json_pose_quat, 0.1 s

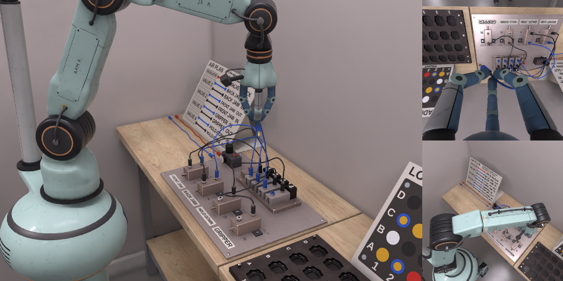R 384 -295 348, 5 7 -100, 64 77 8, 8, tips 0 -16 147, 9 5 148, -9 4 147. Camera -279 -1015 755, 53 73 -44, 81 -59 -2
{"arm": {"position": [0.384, -0.295, 0.348], "rotation": [0.014, 0.340, 0.939, 0.040], "gripper": 0.008, "thumb": [0.000, -0.016, 0.147], "index": [0.009, 0.005, 0.148], "middle": [-0.009, 0.004, 0.147]}}

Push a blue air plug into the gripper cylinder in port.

{"arm": {"position": [0.382, -0.296, 0.344], "rotation": [0.017, 0.340, 0.939, 0.048], "gripper": 0.005, "thumb": [0.000, -0.015, 0.147], "index": [0.007, 0.004, 0.147], "middle": [-0.007, 0.004, 0.146]}}
